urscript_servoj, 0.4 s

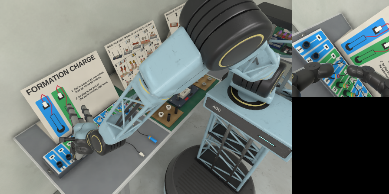R joints -5 46 -29 118 82 -25 22, 643 -390 170, 17 -75 -64, -56 -60 57, 22, tips 0 -24 158, 30 125 157, 0 22 160, -30 124 157. Torso joints 580. Base. Camera 779 184 915, -48 -52 -70, -74 67 1
servoj([-0.0936, 0.8087, -0.5101, 2.0533, 1.4310, -0.4298, 0.3877])
rq_move(217)
set_thumb([0.000, -0.024, 0.158])
set_index([0.030, 0.125, 0.157])
set_middle([0.000, 0.022, 0.160])
set_ring([-0.030, 0.124, 0.157])
set_torso([0.580])
set_base([0.000, 0.000, 0.0000])

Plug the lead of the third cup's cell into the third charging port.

servoj([-0.0223, 0.7478, -0.5267, 2.0601, 1.2655, -0.2327, 0.2018])
rq_move(218)
set_index([0.030, 0.124, 0.157])
